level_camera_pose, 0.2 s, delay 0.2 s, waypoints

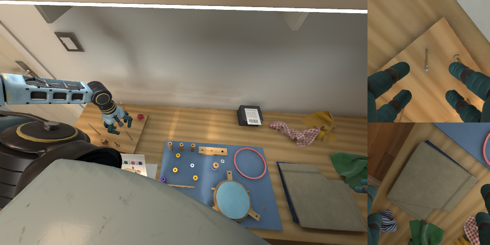R 542 430 6, 0 100 0, -52 0 85, 112, tips 19 -66 131, 19 66 131, -19 66 131, -19 -66 131. L -300 576 346, -1 100 0, -75 -1 -66, 42, tips 19 30 131, 19 -29 131, -19 -29 131, -19 28 131. Base. Head 29 57. Camera 752, 0 84 54, 100 0 0
R636607251500600500448500585112t500500500i500500500m500500500r500500500 L425644336499600500425499434042t500500500i500500500m500500500r500500500 B500500500 E500500

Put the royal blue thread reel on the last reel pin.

R636607251500600501448499585112 L451646332500600500425500434043m500501500 E500499
